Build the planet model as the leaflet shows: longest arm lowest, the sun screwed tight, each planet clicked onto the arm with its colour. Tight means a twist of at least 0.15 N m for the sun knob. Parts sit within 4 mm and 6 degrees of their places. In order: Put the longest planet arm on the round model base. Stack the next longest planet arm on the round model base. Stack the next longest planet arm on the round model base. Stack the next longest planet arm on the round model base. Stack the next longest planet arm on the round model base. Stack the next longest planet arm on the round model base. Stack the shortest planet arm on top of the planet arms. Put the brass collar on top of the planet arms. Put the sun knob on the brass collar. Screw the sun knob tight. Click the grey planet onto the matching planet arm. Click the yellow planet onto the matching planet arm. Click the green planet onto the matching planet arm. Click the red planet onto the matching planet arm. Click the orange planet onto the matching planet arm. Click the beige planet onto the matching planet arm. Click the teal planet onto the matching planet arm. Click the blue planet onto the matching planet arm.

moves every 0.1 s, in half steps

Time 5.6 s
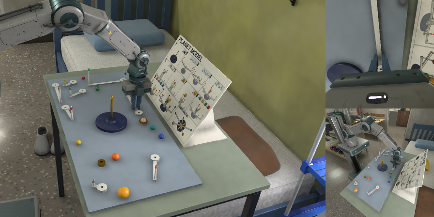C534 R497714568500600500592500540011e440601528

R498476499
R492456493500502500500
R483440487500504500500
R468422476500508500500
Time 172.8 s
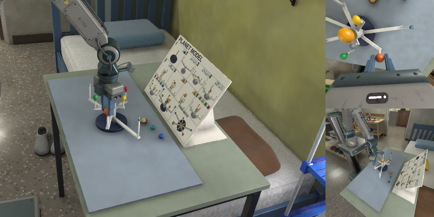C534 R476684514500600500566500425039e416561504

R500500500
hold
hold
hold
R500490500
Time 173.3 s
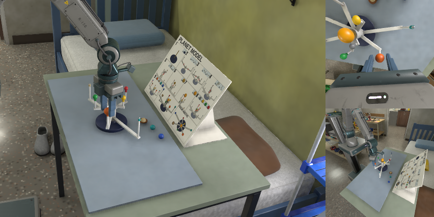C534 R476684514500600500566500425037e416561504

R501478502500500500515
R508466509500496500500
R518462518500488500500
R537472536500478500500
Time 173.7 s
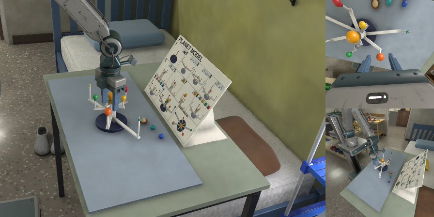C534 R478677516500600500570500429052e414559504

R555486552500470500500
R572498572499460502500
R582502581500454500500
R583512584500452500500
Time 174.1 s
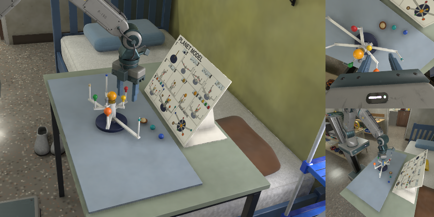C534 R493676531500600500588500452052e422566508

R579526578500454500500
R566548566500462500500
R552568549501472498500
R532580533502482499500
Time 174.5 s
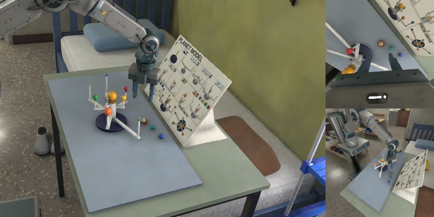C534 R506687544499600500597500475052e434582514

R518584518502488499500
R508580507
R503572503
R500552500
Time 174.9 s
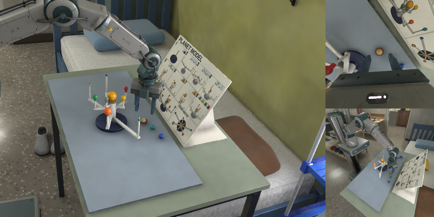C534 R507703545499600500598501479052e440594516

R498532499
R498514499
R500506500
hold
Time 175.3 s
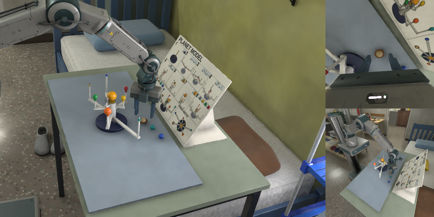C534 R507706545500600500598500479052e441596517

hold
hold
R500506500
R498514499
R498526499
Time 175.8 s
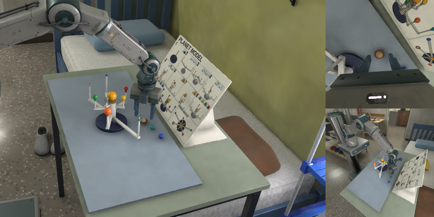C534 R507708545500600500598500478052e442597517

R498534499
R500532500
R501520498
R501508498
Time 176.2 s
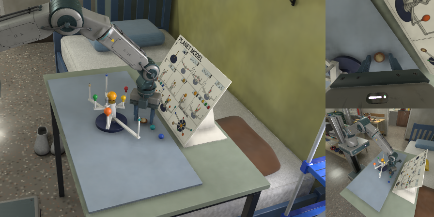C534 R507713545500600500598500478052e443600517

hold
R500502500
R499500502500500500460
R499500502500500500460
